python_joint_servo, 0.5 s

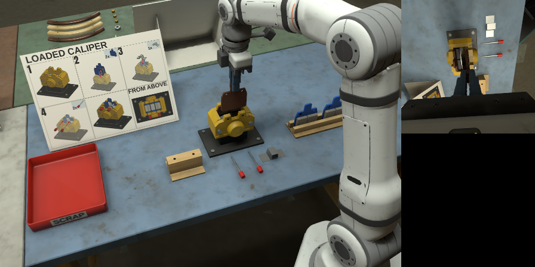R joints 35 13 97 0 70 -79, 459 -281 1042, 0 0 -100, -70 72 0, 4. Torso joints 405. Base. Camera 162 482 1661, 34 -63 -70, -90 -44 -4
arm.servo_j([0.611, 0.228, 1.692, -0.005, 1.224, -1.379])
arm.gripper.move(0.004)
torso.move(0.405)
base.move(0.000, 0.000, 0.000)

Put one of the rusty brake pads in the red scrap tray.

arm.servo_j([0.544, 0.225, 1.687, -0.005, 1.231, -1.311])
arm.gripper.move(0.000)
